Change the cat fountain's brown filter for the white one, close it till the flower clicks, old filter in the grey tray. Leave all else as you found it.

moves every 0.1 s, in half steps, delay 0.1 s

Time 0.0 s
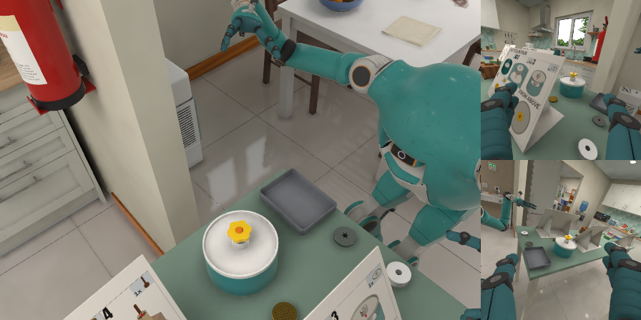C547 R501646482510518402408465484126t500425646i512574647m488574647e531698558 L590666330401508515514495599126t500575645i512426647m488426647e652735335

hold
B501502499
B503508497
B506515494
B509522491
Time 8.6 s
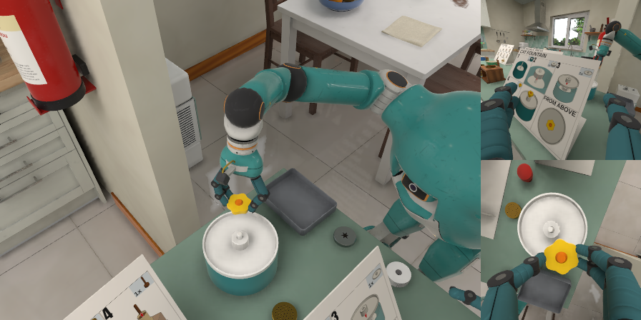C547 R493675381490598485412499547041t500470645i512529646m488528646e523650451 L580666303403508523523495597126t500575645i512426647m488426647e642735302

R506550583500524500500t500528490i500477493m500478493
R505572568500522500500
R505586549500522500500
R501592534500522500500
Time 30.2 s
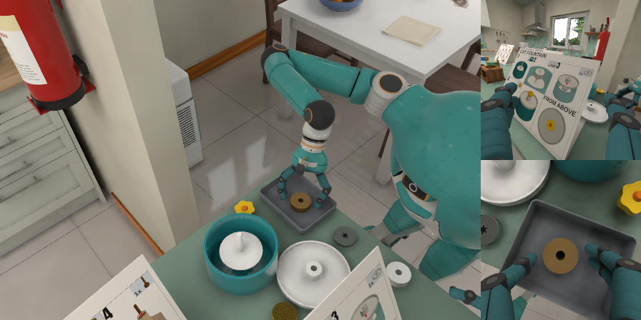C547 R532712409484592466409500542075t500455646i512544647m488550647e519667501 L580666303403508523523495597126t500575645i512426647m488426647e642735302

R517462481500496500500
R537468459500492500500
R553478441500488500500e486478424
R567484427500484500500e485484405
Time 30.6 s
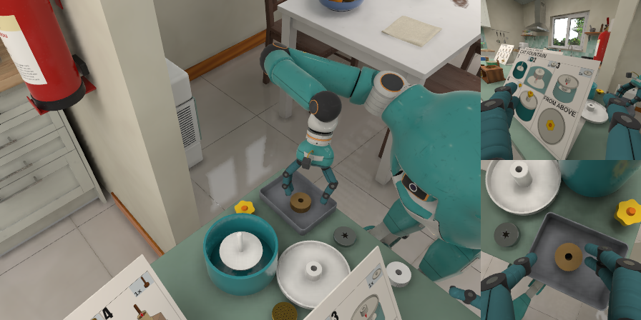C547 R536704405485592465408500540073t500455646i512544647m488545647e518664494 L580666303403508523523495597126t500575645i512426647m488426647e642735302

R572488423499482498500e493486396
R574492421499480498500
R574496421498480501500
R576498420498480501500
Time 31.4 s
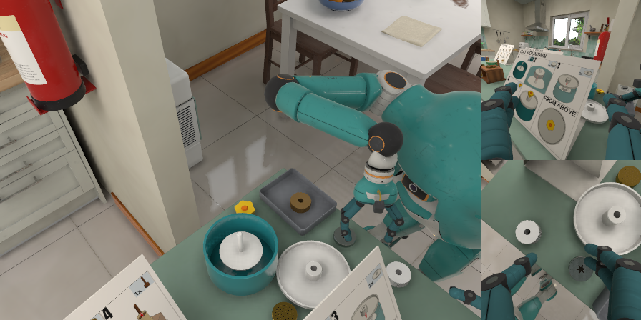C547 R567701371495592462401500512073t500455646i512544647m488544647e521659449 L581666303403508523523495597126t500575645i512426647m488426647e642735302

R556512442500488500500
R537516459500492500500
R520516478497494499500
hold
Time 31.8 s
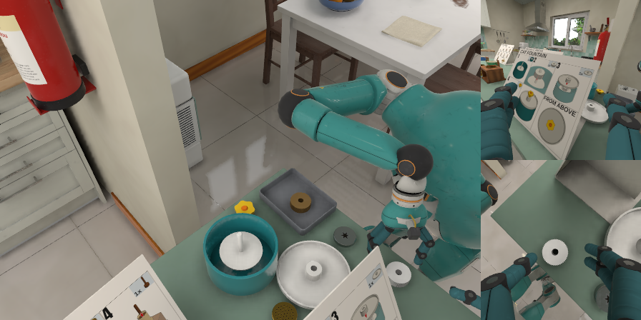C547 R580704358499592462400500503073t500455646i512544647m488544647e528658434 L581666303403508523523495597126t500575645i512426647m488426647e642735303

hold
hold
hold
hold
R505510502
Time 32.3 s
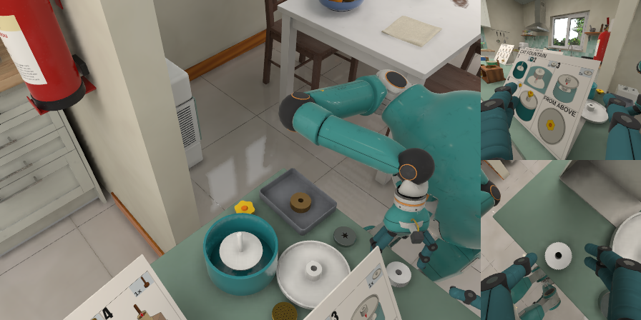C547 R581705357500592461400500501073t500455646i512544647m488544647e528659433 L581666303403508523523495597126t500575645i512426647m488426647e642735303

R508522506
R508536504
R505544502
R500540500
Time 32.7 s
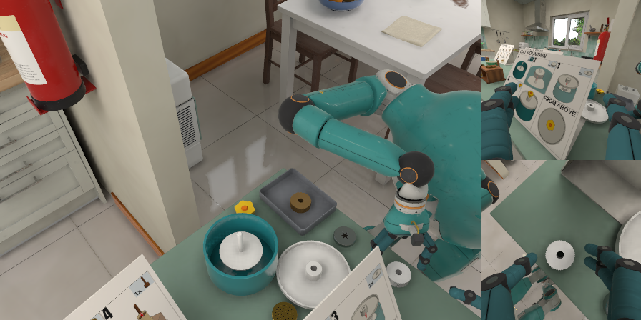C547 R582709357500592461400500501073t500455646i512544647m488544647e528662433 L581666303403508523523495597126t500575645i512426647m488426647e642735303

R500526500
R503514501
hold
R500504500m500499500
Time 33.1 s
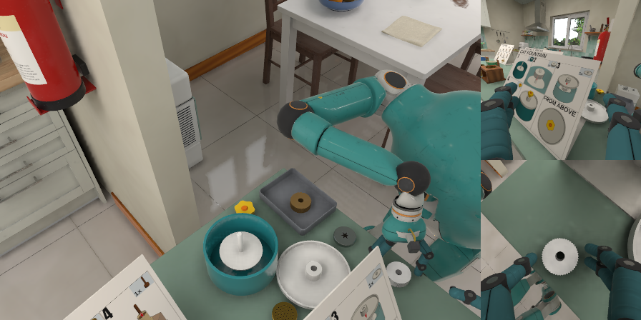C547 R582715357500592460400500501073t500455646i512544647m488545647e527665432 L581666303403508523523495597126t500575645i512426647m488426647e642735303

hold
Rt500504500i500496500m500496500
R500502500t500512500i500488500m500488500
Rt500512500
Rt500512500i500488500m500488500
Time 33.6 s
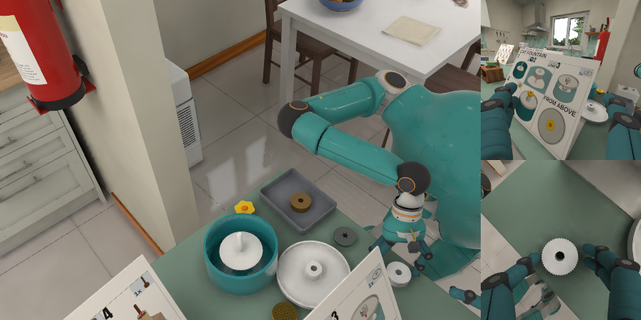C547 R582715357499592461400500501060t500462646i512537647m488541647e527665432 L581666303403508523523495597126t500575645i512426647m488426647e642735303

Rt500512500i500488500m500488500
Rt500500499i500499500m500488500
R500500500t500505498i500495498m500498499
R500490500t500518495i500486496m500491498
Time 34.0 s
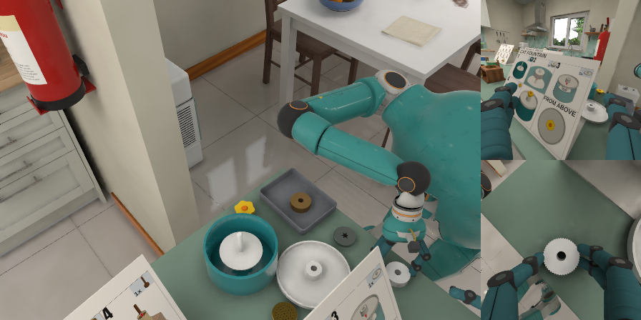C547 R582715358499592461400500501048t500466646i512532647m488531647e527665432 L581666303403508523523495597126t500575645i512426647m488426647e642735303

R502474499t500529490i500479494m500484495
R500454500t500531489i500476493m500480495
R500444500i500475493m500479494
R500450500i500474493
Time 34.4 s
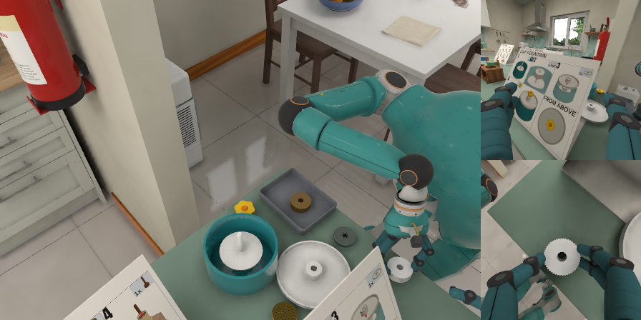C547 R582708358500592461400500501045t500470645i512532646m488531646e528662433 L581666303403508523523495597126t500575645i512426647m488426647e642735303

R500464500
R500480500
hold
hold
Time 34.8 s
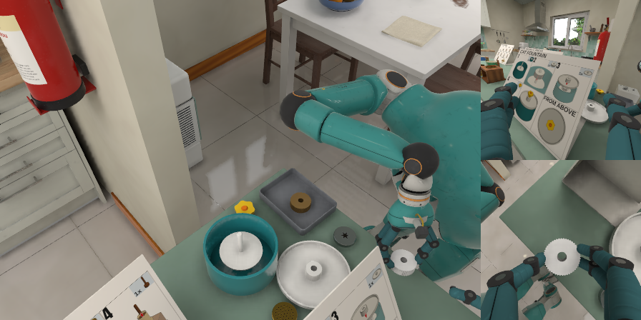C547 R582701358500592461400500502045t500470645i512532647m488531646e529658433 L581666303403508523523495597126t500575645i512426647m488426647e642735303

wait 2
R484496502500502500500
R465492504500504500500
R441484506500506500500
R422478509502510499500
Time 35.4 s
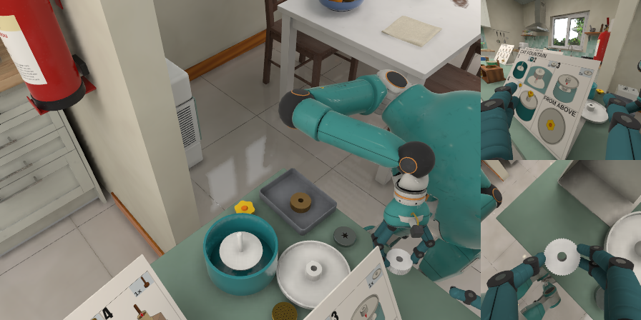C547 R578701358499592461400500503045t500470645i512532647m488531646e528658435 L581666303403508523523495597126t500575645i512426647m488426647e642735303

R410472511503512501500
R404468511501512502500
R403466509500514500500e486488543
R403466509502516499500
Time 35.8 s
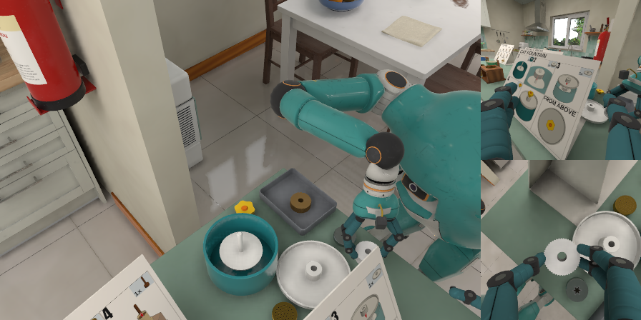C547 R560695360496592462401500511044t500470645i512532647m488531646e523658445 L581666303403508523523495597126t500575645i512426647m488426647e642735303

R402466510501516502500
R402464511501516502500
R404464511501516502500
R403466509501516502500
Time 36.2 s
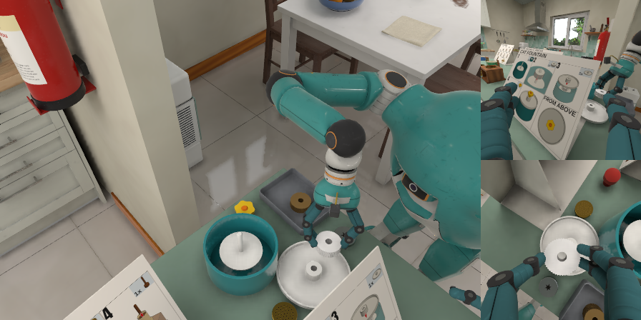C547 R538687362491593463403500523044t500470645i512532647m488531646e521655452 L581666303403508523523495597126t500575645i512426647m488426647e642735303

R403468509501514502500
R402468510501514502500
R400472510501514502500
R402478510501514502500
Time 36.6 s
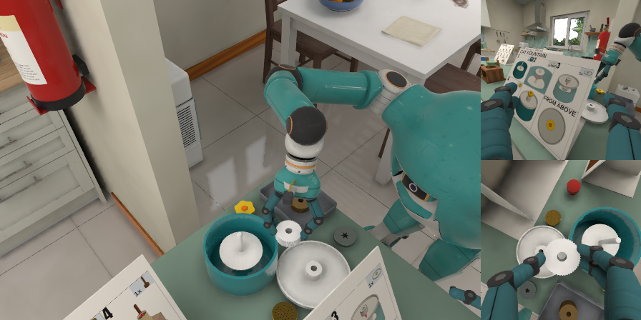C547 R517680364487593465406499533044t500470645i512532647m488531646e521653455 L581666303403508523523495597126t500575645i512426647m488426647e642735303

R408488509501512502500
R420498509501510502500
R445512507501508502500
R471522502
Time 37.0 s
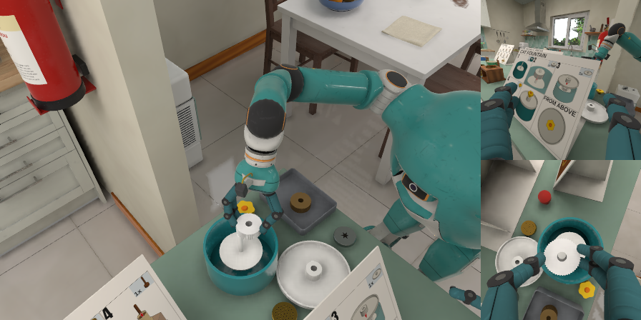C547 R497677366484593467409498542044t500470645i512532647m488531646e522653453 L581666303403508523523495597126t500575645i512426647m488426647e642735303

R491516499500502500500
R498506501500502500500
hold
hold
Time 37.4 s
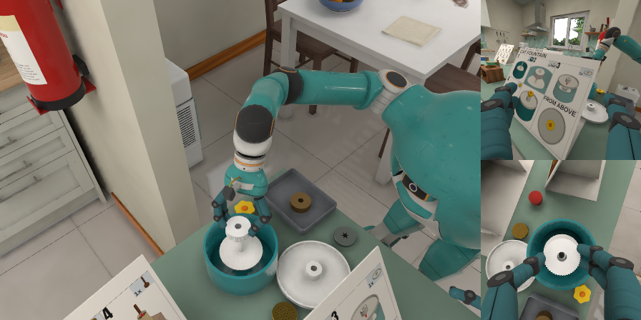C547 R493680367483593468410498544044t500470645i512532647m488531646e521654453 L581666303403508523523495597126t500575645i512426647m488426647e642735303

hold
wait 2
R502508499
R502518499
R500522500
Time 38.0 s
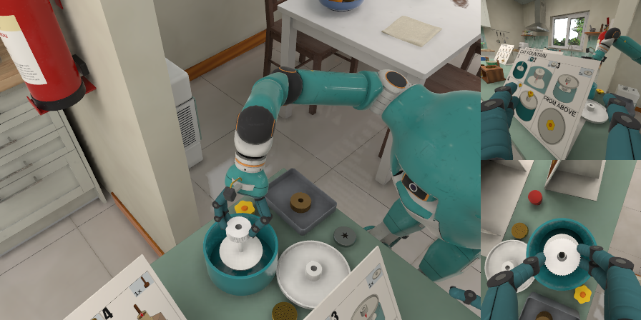C547 R493681367482593468410498544044t500470645i512532647m488531646e521655453 L581666303403508523523495597126t500575645i512426647m488426647e642735303

R500518500
R500510500
hold
hold
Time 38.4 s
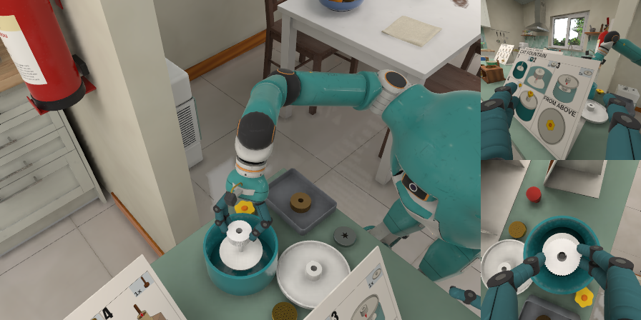C547 R493684367482593468410498544044t500470645i512532647m488531646e520657454 L581666303403508523523495597126t500575645i512426647m488426647e642735303

R500512500
R500526500
R498544501
R500554500
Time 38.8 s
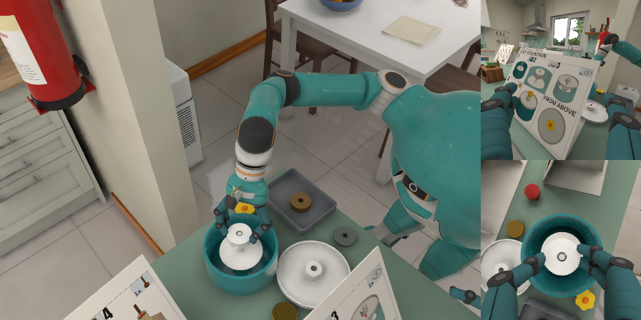C547 R493688367483593468410498544044t500470645i512532647m488531646e519658455 L581666303403508523523495597126t500575645i512426647m488426647e642735303

R500554500
R499542498
R500530500
R500520500
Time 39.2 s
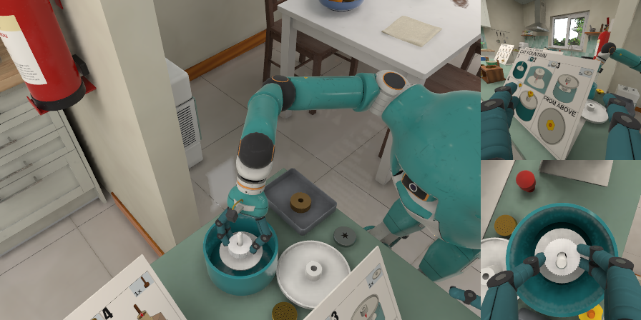C547 R493698367483593468410498544044t500470645i512532647m488531646e518664457 L581666303403508523523495597126t500575645i512426647m488426647e642735303

hold
R500502500
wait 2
Rt500515496i500487497m500489498
Rt500501500i500499500m500499500
Rt500499500i500501500m500501500
Rt500498500i500502500m500503500
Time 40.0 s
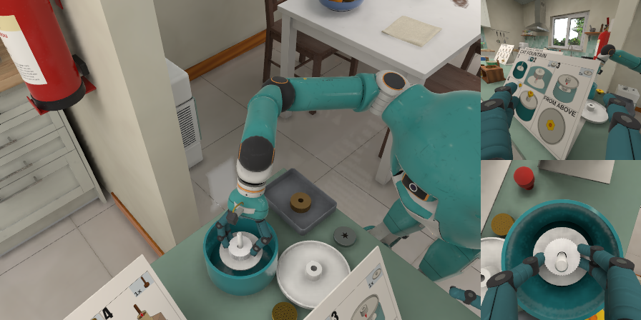C547 R493700367483593468410498544048t500468645i512533647m488532646e517665457 L581666303403508523523495597126t500575645i512426647m488426647e642735303

Rt500497500i500503500m500503500
Rt500491500i500507500m500508500
Rt500487500i500511500m500514500
Rt500490500i500508500m500515500
Rt500495500m500513500
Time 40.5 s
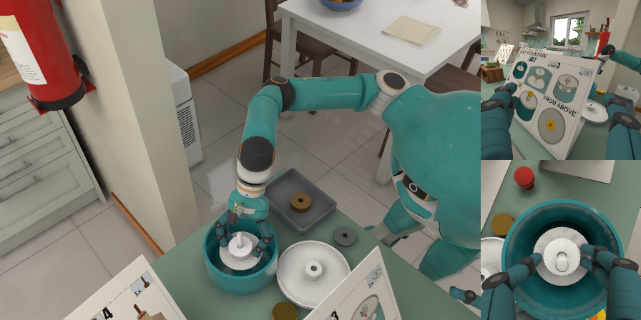C547 R494700367483593468410498544062t500460645i512540647m488539646e517665457 L581666303403508523523495597126t500575645i512426647m488426647e642735303

hold
hold
Rm500496500
Rm500494500
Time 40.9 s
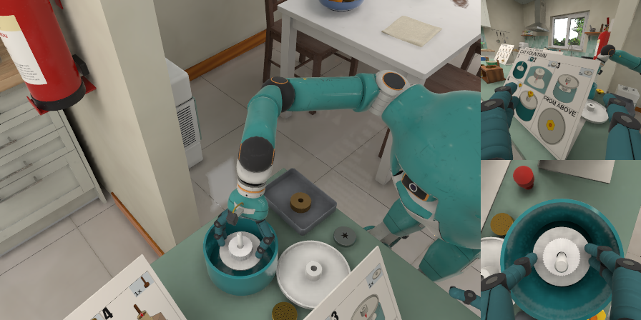C547 R493700367483593468410498544075t500455645i512544647m488551646e517665457 L581666303403508523523495597126t500575645i512426647m488426647e642735303

Rm500494500
hold
R500492500m500496500
R500476500m500495501
R500458500m500497501
